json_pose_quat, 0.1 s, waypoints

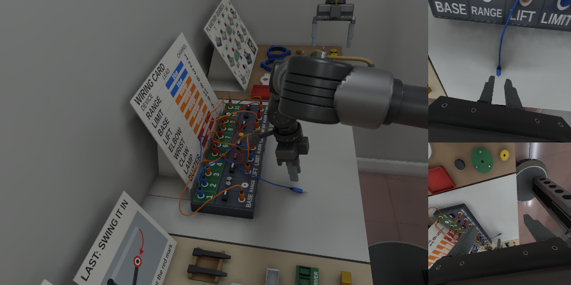R 381 -392 244, 0 42 -91, -100 0 0, 100. L 461 64 71, -21 2 -98, -13 -99 0, 22. Base. Camera 469 762 739, 23 -75 -63, -97 -23 -8
{"right": {"position": [0.381, -0.392, 0.244], "rotation": [0.153, -0.691, 0.689, 0.154], "gripper": 0.100}, "left": {"position": [0.461, 0.064, 0.071], "rotation": [0.005, -0.993, 0.063, 0.104], "gripper": 0.022}, "base": [0.000, 0.000, 0.000]}

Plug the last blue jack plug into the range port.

{"right": {"rotation": [0.149, -0.696, 0.686, 0.152]}, "left": {"position": [0.461, 0.064, 0.065], "rotation": [0.006, -0.992, 0.045, 0.121]}, "base": [0.000, 0.000, -0.001]}
